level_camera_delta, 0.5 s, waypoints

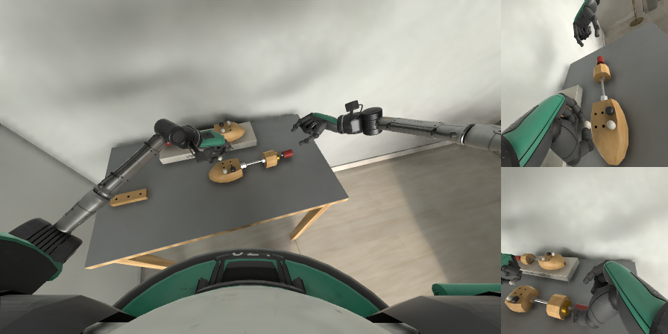R 174 468 447, -72 66 -21, -28 0 96, 34, tips 15 13 124, 15 80 126, 6 44 74, -10 40 66, -21 39 59. L -113 514 380, 1 100 1, -74 2 -67, 4, tips 18 -33 107, 19 -59 108, 6 -45 65, -10 -43 57, -22 -41 52. Base. Head 0 54. Camera 1392, 0 83 55, 100 0 0

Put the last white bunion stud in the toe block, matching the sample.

R500500500500500500501t500500500i501500500m500500499l500500500 L532514511501503500496t501497498i501504498m500500501r500500500l500500500 B500500500
